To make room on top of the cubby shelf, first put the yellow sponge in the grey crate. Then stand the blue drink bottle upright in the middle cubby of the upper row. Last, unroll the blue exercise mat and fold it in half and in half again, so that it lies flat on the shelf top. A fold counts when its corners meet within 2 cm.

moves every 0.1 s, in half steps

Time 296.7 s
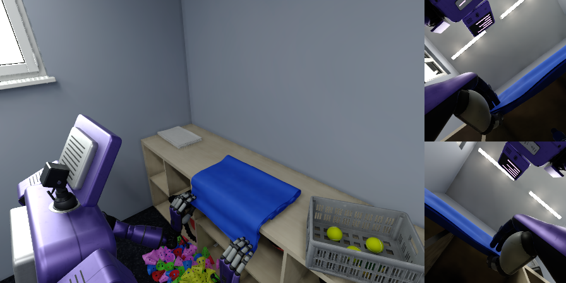C525 R532774492571458557468409474028t527556716i537610718m507612719r478609713l451613691e467784354 L456773587570457558533590527025t527440715i537390718m507388718r478390713l451386691e310783545

Rr500498500l500498500 Lt500504502i500500501
Rt500498501 Lt500504501r500502500l501502500
Rt500498501 Lm500501500r500502500l501502500
Rt500498501 Lr500502500l500502500
Rr500499500 Lt500501501l500502500
Rl500499500 Lr500501500
R496494496496500504500t500501500 L498498498r500499500l500499500
R491488491491500509500m500499500 L494498496502500498500t500499500r500498500l500497500
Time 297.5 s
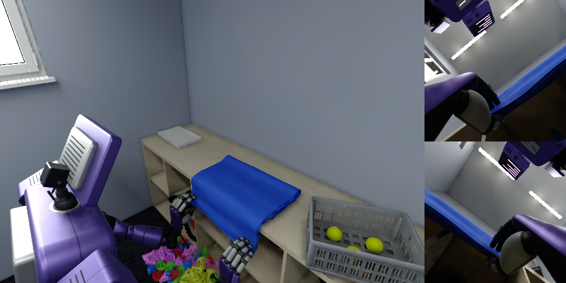C525 R532774492571460558469408475033t526552717i536611719m507612719r478607713l451610691e467784352 L456773587570457558533590527030t526446718i537389719m507390719r478394713l452390691e309783545

R487484487491500511500t501509498i500496499m500497500 L490496493t500496499i500501500r499500500l500499500
R483484487491498511500t501518495i500491498m500495499 L492498493500500498500t501489498i500505499m500502500r500501500l500501500
R485486487491498511500t502525492i500487497m500493498r500499500l500499500 L492498493500500498500t502480495i499510498m500505499
R485486489493500510500t502520494i500489497m500494498 L492498493502500498500t502475492i499513496m500507498r500501500l500502500
R487490491496500506500i500491498m500495499r500498500l500498500 L494498496t501481494i499512497m500507498r500502500l500502500
